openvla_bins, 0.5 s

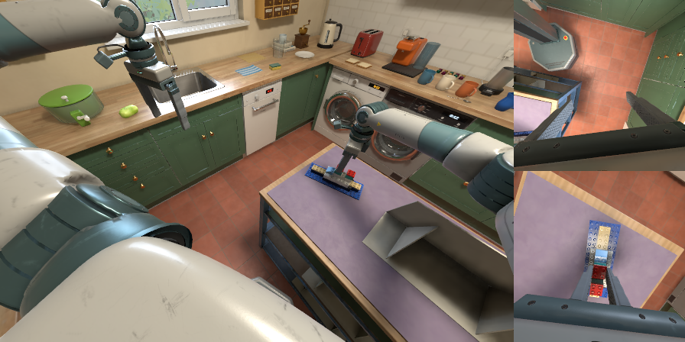R 367 -18 749, 0 63 78, 54 -65 53, 31. L -289 -174 572, 0 63 77, -86 -39 32, 128. Base. Camera 1538, 0 -63 -78

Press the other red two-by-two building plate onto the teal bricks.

127 135 135 128 128 128 2 128 128 128 128 128 128 255 128 128 128
